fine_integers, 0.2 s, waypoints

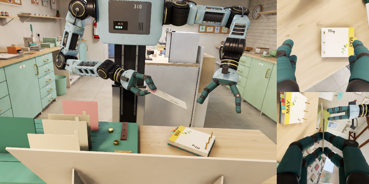R 347 105 203, 44 87 -23, -16 33 93, 0, tips 19 -5 130, 19 6 130, -19 6 131, -19 -5 130. L 426 348 180, 36 -23 -91, -54 -84 0, 112, tips 18 66 131, 19 -66 131, -19 -66 131, -19 66 131. Base. Camera 1062 40 441, -94 2 -33, 0 100 4
34650,10486,20257,1905,21519,15878,0,1858,-496,12972,1857,640,13018,-1857,592,13052,-1857,-539,13031,42606,34790,18017,28321,-8362,6292,11170,1835,6633,13139,1857,-6572,13112,-1857,-6589,13103,-1857,6628,13092,0,0,0

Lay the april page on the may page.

33849,17580,12413,6124,19568,16753,0,1842,1407,11870,1857,-2522,10765,-1857,-2657,10658,-1857,2639,10712,42609,34813,17998,28340,-8369,6262,11170,1837,6595,13156,1857,-6607,13099,-1857,-6577,13064,-1857,6587,13077,-34,51,1
